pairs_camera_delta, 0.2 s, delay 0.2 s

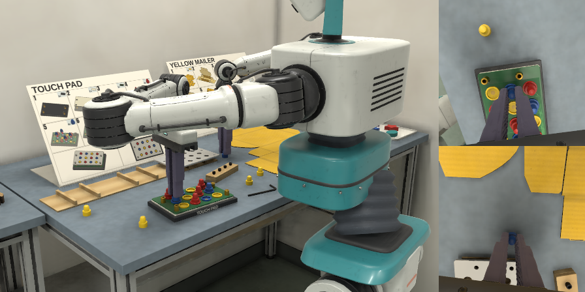R 18 13 1632, 0 95 30, 61 24 -75, 12. L -108 110 1243, 0 95 30, -62 -24 75, 12. Base. Camera 1354, 0 -95 -30

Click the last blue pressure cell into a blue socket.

R: position x=+0 y=+0 z=+0 grip=-12 | L: position x=+0 y=+5 z=+1 grip=-12 | base forward=+0 left=+0 turn_left=+0.0
